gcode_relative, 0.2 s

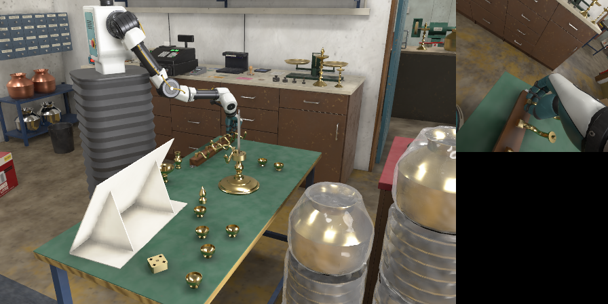R 512 -245 55, -14 10 -99, 86 50 -7, 7, tips 16 35 125, 23 59 124, 3 55 126, -9 38 59, -21 38 54. Base. Camera -568 -1946 740, 50 79 -37, 84 -53 -1

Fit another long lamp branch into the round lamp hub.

G91 G1 X-0.2 Y0.4 Z16.0 A0.0 B0.0 C0.0 S0.0
